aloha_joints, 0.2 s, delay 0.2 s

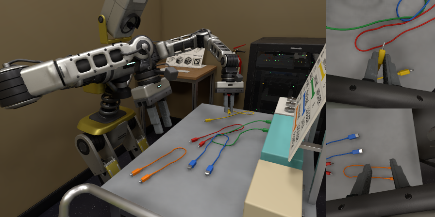R joints 103 67 -85 122 89 -91 55, 413 -263 1027, 29 0 -96, 0 -100 0, 36. L joints 111 50 -120 103 106 -58 -16, 471 188 923, 13 -26 -96, -89 -46 1, 11. Torso joints 381. Base. Camera 701 -727 1292, -49 79 -37, 86 51 -3
[1.935, 0.868, -2.090, 1.801, 1.842, -1.007, -0.284, 0.10, 1.797, 1.167, -1.490, 2.130, 1.557, -1.595, 0.961, 0.33, 0.381, 0.000, 0.000, 0.000]

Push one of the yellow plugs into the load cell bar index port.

[1.942, 0.863, -2.110, 1.762, 1.781, -0.986, -0.032, 0.00, 1.797, 1.166, -1.490, 2.130, 1.557, -1.595, 0.961, 0.33, 0.381, 0.000, 0.000, 0.000]
